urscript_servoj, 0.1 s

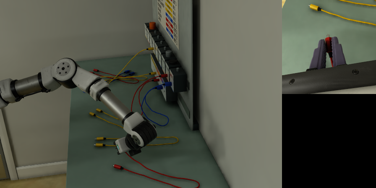R joints 3 110 132 66 64 112 -165, 748 -133 63, -29 71 -65, 93 38 0, 13. Torso joints 605. Base. Camera 688 -1372 871, 10 90 -43, 99 -14 -6
servoj([0.0541, 1.9199, 2.3086, 1.1527, 1.1135, 1.9540, -2.8745])
rq_move(225)
set_torso([0.605])
set_base([0.000, 0.000, 0.0000])

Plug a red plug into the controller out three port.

servoj([0.0103, 1.9935, 2.2818, 1.2060, 1.1197, 1.9521, -2.8176])
rq_move(255)
set_base([0.000, 0.000, -0.0002])
